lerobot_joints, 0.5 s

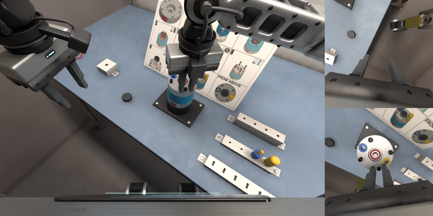R joints 79 28 -76 112 -96 102 74, 373 -65 145, 0 0 -100, 15 -99 0, 17. L joints 106 60 -93 133 -77 93 -38, 313 199 195, 0 0 -100, -93 36 0, 50. Torso joints 388. Base. Head 0 57. Camera 110 0 447, 54 0 -84, 0 -100 0
{"right_j1.pos": 79.2, "right_j2.pos": 27.5, "right_j3.pos": -75.7, "right_j4.pos": 112.5, "right_j5.pos": -95.6, "right_j6.pos": 102.2, "right_j7.pos": 74.5, "right_grip.pos": 15, "left_j1.pos": 105.7, "left_j2.pos": 59.6, "left_j3.pos": -92.7, "left_j4.pos": 132.7, "left_j5.pos": -76.7, "left_j6.pos": 92.6, "left_j7.pos": -38.0, "left_grip.pos": 46, "t1.pos": 387.8, "forward.pos": 0.0, "left.pos": 0.0, "turn_left.pos": 0.0, "pan.pos": 0.0, "tilt.pos": 57.3}

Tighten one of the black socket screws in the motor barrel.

{"right_j1.pos": 80.1, "right_j2.pos": 27.7, "right_j3.pos": -76.7, "right_j4.pos": 112.5, "right_j5.pos": -95.1, "right_j6.pos": 101.3, "right_j7.pos": 39.2, "right_grip.pos": 15, "left_j1.pos": 105.7, "left_j2.pos": 59.6, "left_j3.pos": -92.7, "left_j4.pos": 132.7, "left_j5.pos": -76.7, "left_j6.pos": 92.6, "left_j7.pos": -38.0, "left_grip.pos": 46, "t1.pos": 387.8, "forward.pos": 0.1, "left.pos": 0.0, "turn_left.pos": 0.0, "pan.pos": 0.0, "tilt.pos": 57.2}
